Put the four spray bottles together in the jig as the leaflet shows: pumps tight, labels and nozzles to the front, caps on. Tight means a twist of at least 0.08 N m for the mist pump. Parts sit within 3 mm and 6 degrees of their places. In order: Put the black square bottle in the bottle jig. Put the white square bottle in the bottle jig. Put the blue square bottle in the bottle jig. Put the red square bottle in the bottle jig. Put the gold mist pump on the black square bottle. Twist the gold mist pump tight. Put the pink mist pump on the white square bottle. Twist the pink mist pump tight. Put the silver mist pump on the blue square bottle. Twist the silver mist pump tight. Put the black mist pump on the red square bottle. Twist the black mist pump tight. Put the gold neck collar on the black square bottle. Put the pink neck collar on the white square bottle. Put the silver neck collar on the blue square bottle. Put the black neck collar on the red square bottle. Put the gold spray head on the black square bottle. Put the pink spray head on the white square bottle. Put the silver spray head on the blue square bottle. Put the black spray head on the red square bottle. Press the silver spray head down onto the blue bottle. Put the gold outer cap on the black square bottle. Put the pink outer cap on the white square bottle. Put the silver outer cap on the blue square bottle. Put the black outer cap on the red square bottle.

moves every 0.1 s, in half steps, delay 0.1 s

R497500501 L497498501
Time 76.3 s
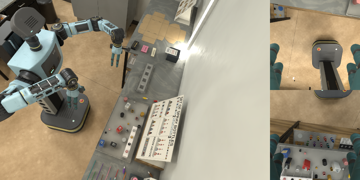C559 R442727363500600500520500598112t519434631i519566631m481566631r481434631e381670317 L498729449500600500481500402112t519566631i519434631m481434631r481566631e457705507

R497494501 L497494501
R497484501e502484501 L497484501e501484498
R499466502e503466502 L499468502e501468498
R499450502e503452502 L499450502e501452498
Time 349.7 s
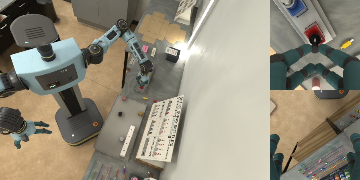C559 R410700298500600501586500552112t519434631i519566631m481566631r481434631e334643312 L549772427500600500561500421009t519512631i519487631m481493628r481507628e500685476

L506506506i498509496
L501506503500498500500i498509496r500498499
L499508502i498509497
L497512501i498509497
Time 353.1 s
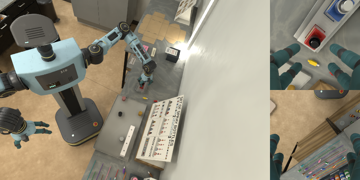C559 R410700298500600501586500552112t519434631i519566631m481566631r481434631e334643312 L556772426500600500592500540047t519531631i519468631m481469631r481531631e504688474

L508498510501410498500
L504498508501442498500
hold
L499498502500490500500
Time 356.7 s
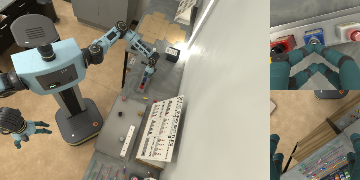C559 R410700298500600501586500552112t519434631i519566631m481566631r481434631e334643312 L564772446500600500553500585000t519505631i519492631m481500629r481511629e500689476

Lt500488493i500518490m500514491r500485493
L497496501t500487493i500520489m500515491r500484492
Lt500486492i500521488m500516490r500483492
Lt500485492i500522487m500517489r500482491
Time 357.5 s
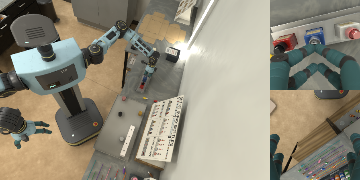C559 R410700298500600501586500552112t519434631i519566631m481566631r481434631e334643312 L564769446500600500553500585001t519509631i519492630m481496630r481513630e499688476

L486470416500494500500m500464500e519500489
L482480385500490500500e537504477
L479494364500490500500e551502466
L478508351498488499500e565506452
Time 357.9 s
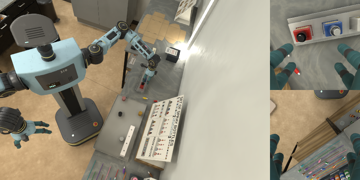C559 R410700298500600500586500552112t519434631i519566631m481566631r481434631e334643312 L562765432500600500549500587073t519545631i519456631m481456631r481544632e502688475

L478518349498488499500e574506439
L478524349498488499500e577508426
L476530350497490501500
L476534350497490501500
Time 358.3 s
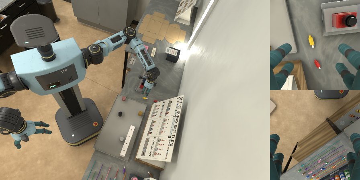C559 R410700298500600500586500552112t519434631i519566631m481566631r481434631e334643312 L559768406500600501543499590075t519546631i519454631m481454631r481546631e514689466

L477538353498490499500
L476542355498488499500
L477544368498490499500
L481544387498492499500
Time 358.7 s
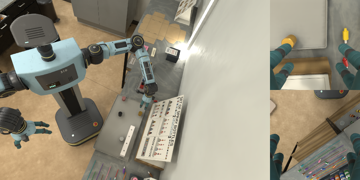C559 R410700298500600500586500552112t519434631i519566631m481566631r481434631e334643312 L556775381500600501537499593075t519546631i519454631m481454631r481546631e527689448

L485542418498494499500
L490536453
L494528480
hold
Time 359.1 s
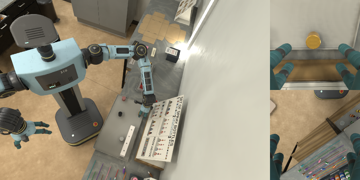C559 R410700298500600501586500552112t519434631i519566631m481566631r481434631e334643312 L554782368500600501534499594075t519546631i519454631m481454631r481546631e532691433

hold
hold
hold
L499514502t500495500i500506500m500506500r500495500
L499530502t500489500i500512500m500512500r500489500
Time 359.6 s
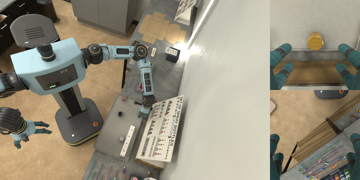C559 R410700298500600501586500552112t519434631i519566631m481566631r481434631e334643312 L554784367501600500534500594075t519546631i519454631m481454631r481546631e533692431

L499536502t500489500i500512500m500512500r500489500
L497532501t500488500i500512500m500512500r500489500
L497520501500500500500t500488500i500512500m500512500r500488500
Lt500488500i500512500m500512500r500488500
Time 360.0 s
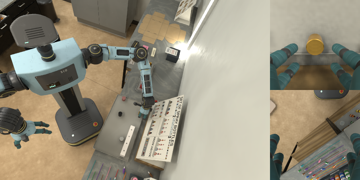C559 R410700298500600501586500552112t519434631i519566631m481566631r481434631e334643312 L554789367500600500534500594051t519534631i519466631m481466631r481535631e533694429

L499502502t500487500i500512500m500512500r500487500
Lt500489500i500512500m500512500r500487500
Lt500494500i500505500m500505500r500494500
Lt500500499i500500499m500505500r500494499
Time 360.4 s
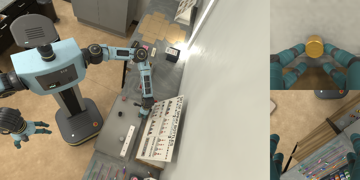C559 R410700298500600501586500552112t519434631i519566631m481566631r481434631e334643312 L554790367500600500534500594026t519520632i519478632m481480631r481521632e533694429

Lt500492497i500511496m500508497r500492497
L497498501t500482492i500527489m500522490r500478489
L497486501t500474488i500538481m500531482r500469482
L498472503t500474488i500539479r500474484
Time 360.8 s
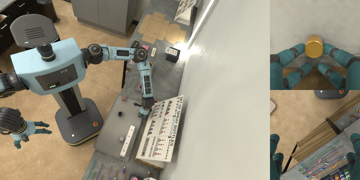C559 R410700298500600501586500552112t519434631i519566631m481566631r481434631e334643312 L554790367500600500534500594024t519518631i519478631m481490628r481509628e533694429

L501448517t499478490i500535482m500517490r500483490
L505428537t499484494i500526489m500509495r500491495
L514416569t500488497i500520493m500503499r500497499
L521414603t500486495i500524491m500506497r500494497
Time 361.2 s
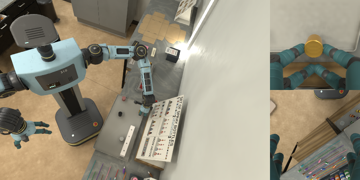C559 R410700298500600501586500552112t519434631i519566631m481566631r481434631e334643312 L554783370501600500534500594022t518517631i519478631m481494626r481505626e532692434

L526424627t500484494i500526489m500510495r500490495
L529434641t500482493i500528488m500512494r500488494e436494611
L529448649t500481492i500530486m500514493r500487493e431502605
L530456651501502503500t500480491i500532485m500515492r500485492
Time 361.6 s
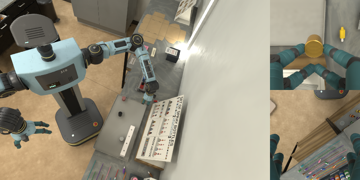C559 R410700298500600501586500552112t519434631i519566631m481566631r481434631e334643312 L559770389501600499534500594023t518518631i519479631m481494627r481505627e524689452

L530464654m500514492r500486492
L531470657t500481492i500531486
L532474658
L531478660e439500549
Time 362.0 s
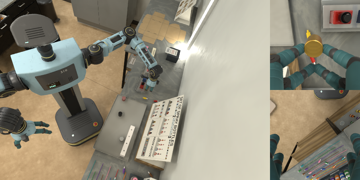C559 R410700298500600501586500552112t519434631i519566631m481566631r481434631e334643312 L564764414500600499535501594022t518517631i519479631m481494627r481505627e512689467

L531482660e449500538
L532486658e461502527
L531490660e471504519
L531494660
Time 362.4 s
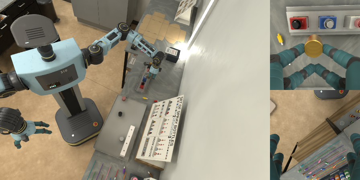C559 R410700298500600501586500552112t519434631i519566631m481566631r481434631e334643312 L570761440500600499535501594022t518517631i519479631m481494627r481505627e503689474

L532500658501502498500
L530506654
L527514637
L522522615504500498500t501482493i499530486m500513493r500487493
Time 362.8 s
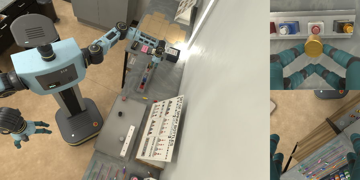C559 R410700298500600501586500552112t519434631i519566631m481566631r481434631e334643312 L576761466499600498536502593022t518517631i519479631m481494627r481505627e501690475

L514528576i499530486e522518485
L507528543i499530486
Li499530486
L500508507i499530486
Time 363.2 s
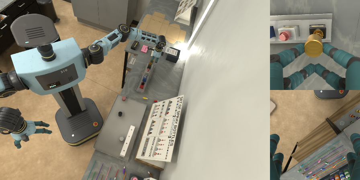C559 R410700298500600501586500552112t519434631i519566631m481566631r481434631e334643312 L579765482499600499536501593022t519517631i519479631m481494627r481505627e505692473

Lt499484494i499527489m500510495r500490495
Lt499490497i499519493m500502499r500498499
Lt500492497i499516494m500499500r500501500
Li499516495
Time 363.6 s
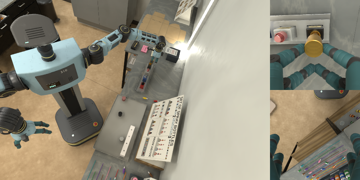C559 R410700298500600501586500552112t519434631i519566631m481566631r481434631e334643312 L579766482500600500536500593023t519518631i519478631m481494627r481506627e505693473

L497502501t500491497i498516495r500499500
L493510503497500501500t500490497i498517494m500502499r500498499
L491514506t500489497i498518494m500504499r500496499
L491516506i498518494
